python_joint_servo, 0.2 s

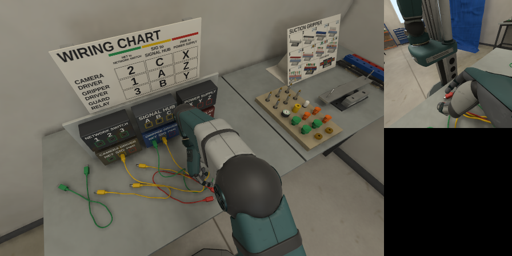R joints -83 51 73 105 -112, 147 420 93, 50 -51 -70, -81 -56 -18, 15, tips 15 26 124, 15 69 125, 6 43 74. Torso joints 598. Base. Head 63 53. Camera -26 239 692, 28 54 -80, 89 -45 0
arm.servo_j([-1.453, 0.895, 1.268, 1.826, -1.952])
arm.gripper.move(0.015)
arm.move_thumb(0.015, 0.026, 0.124)
arm.move_index(0.015, 0.069, 0.125)
arm.move_middle(0.006, 0.043, 0.074)
torso.move(0.598)
base.move(0.000, 0.000, 0.000)
head.move(1.099, 0.921)

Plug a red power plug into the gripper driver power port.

arm.servo_j([-1.458, 0.975, 1.237, 1.868, -2.055])
arm.move_index(0.015, 0.068, 0.125)
arm.move_middle(0.006, 0.043, 0.073)
base.move(0.000, 0.000, 0.001)
